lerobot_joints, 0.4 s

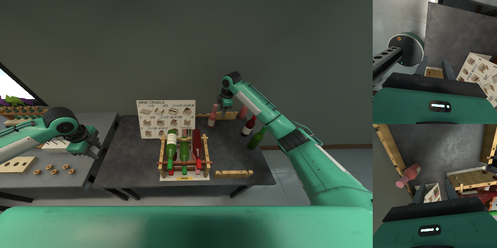R joints 57 28 -49 81 56 -106 -52, 682 -215 300, 2 0 -100, -100 0 -2, 49. L joints 26 81 -34 130 79 -89 -45, 400 399 321, 0 0 -100, 100 2 0, 38. Torso joints 799. Base. Head 0 49. Camera 133 1 826, 65 0 -76, 0 -100 0
{"right_j1.pos": 57.5, "right_j2.pos": 27.8, "right_j3.pos": -49.1, "right_j4.pos": 81.2, "right_j5.pos": 56.2, "right_j6.pos": -105.6, "right_j7.pos": -52.4, "right_grip.pos": 44, "left_j1.pos": 26.2, "left_j2.pos": 80.9, "left_j3.pos": -34.2, "left_j4.pos": 129.8, "left_j5.pos": 78.7, "left_j6.pos": -89.2, "left_j7.pos": -44.6, "left_grip.pos": 35, "t1.pos": 798.5, "forward.pos": 0.0, "left.pos": 0.0, "turn_left.pos": 0.0, "pan.pos": 0.0, "tilt.pos": 49.3}

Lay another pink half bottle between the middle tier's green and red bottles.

{"right_j1.pos": 58.5, "right_j2.pos": 27.0, "right_j3.pos": -49.5, "right_j4.pos": 76.7, "right_j5.pos": 55.9, "right_j6.pos": -104.4, "right_j7.pos": -55.2, "right_grip.pos": 44, "left_j1.pos": 26.1, "left_j2.pos": 81.0, "left_j3.pos": -34.2, "left_j4.pos": 129.8, "left_j5.pos": 78.7, "left_j6.pos": -89.1, "left_j7.pos": -44.6, "left_grip.pos": 35, "t1.pos": 798.5, "forward.pos": -0.1, "left.pos": -0.1, "turn_left.pos": 0.0, "pan.pos": 0.1, "tilt.pos": 49.4}
